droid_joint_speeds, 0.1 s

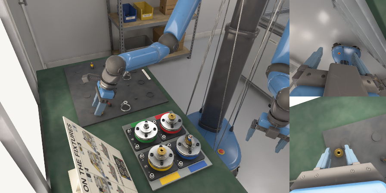R joints 15 27 74 -11 -78 -154, 653 -410 46, 32 -28 -91, -65 -76 0, 45. L joints 4 9 105 0 -114 -4, 477 240 46, 0 0 -100, 0 -100 0, 94. Torso joints 725. Base. Camera 1133 81 704, -66 -36 -66, -49 87 2

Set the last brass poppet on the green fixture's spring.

[0.01, -0.01, -0.13, 0.00, 0.15, 0.02, 0.53, 0.00, 0.00, 0.00, 0.00, 0.00, 0.00, 0.00, 0.000, 0.000, 0.000, 0.00]
